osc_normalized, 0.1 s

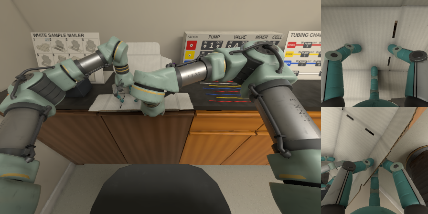R 447 29 39, 52 1 -86, -86 -3 -52, 0, tips 0 -9 145, 5 3 145, -5 3 146. L 568 169 17, 1 -1 -100, -53 85 -1, 66, tips 0 41 146, 35 -20 146, -36 -21 147. Base. Head 0 43. Camera 105 0 380, 73 0 -68, 0 -100 0

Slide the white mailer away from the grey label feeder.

[0.006, -0.009, -0.003, 0.000, 0.000, 0.000, 0.45, 0.000, 0.000, 0.000, 0.000, 0.000, 0.000, 0.000, 0.000, 0.000, 0.005, -0.004, 0.116, 0.000, 0.000, 0.000, -0.17, 0.000, -0.012, 0.001, 0.000, -0.006, 0.000, 0.000, 0.000, 0.000, 0.000, 0.000, 0.000, 0.000, 0.000]
